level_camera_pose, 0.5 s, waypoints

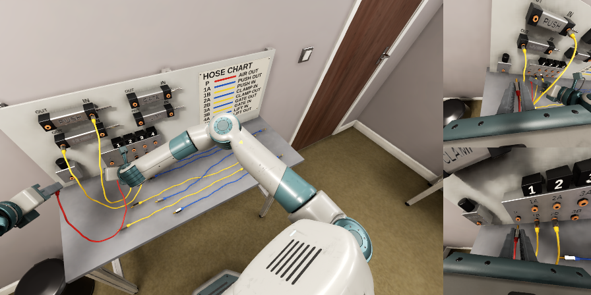R -411 759 500, -60 65 47, 79 40 46, 14. L -488 602 320, -11 65 76, 79 -41 46, 14. Base. Camera 868, 5 75 65, 100 -6 0
R397690375440565547579540546014 L378650330489565576579459546014 B500500500

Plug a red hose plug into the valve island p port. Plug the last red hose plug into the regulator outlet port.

R394690380439564547579541546000 L378650330488565575578460547000
